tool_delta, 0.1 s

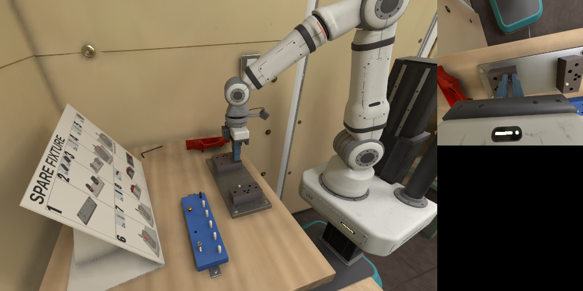R 50 411 592, 1 100 0, 22 0 -98, 9. Camera 473, -1 53 85, 100 2 0

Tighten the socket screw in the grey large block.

R500501501500500500491
